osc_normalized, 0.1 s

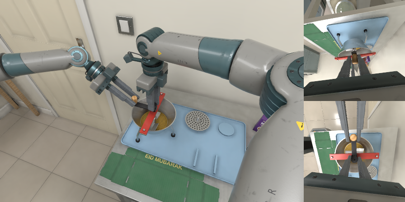R 618 -28 183, 0 -1 -100, 98 -19 0, 26. L 617 57 179, -1 -78 -62, 100 -1 0, 26. Base. Camera 223 -172 666, 63 24 -74, 34 -94 -2

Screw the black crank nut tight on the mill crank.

[0.000, 0.000, 0.000, 0.000, 0.000, 0.000, 1.00, 0.000, 0.000, 0.000, 0.000, 0.000, 0.000, 0.59, 0.000, 0.000, 0.000]
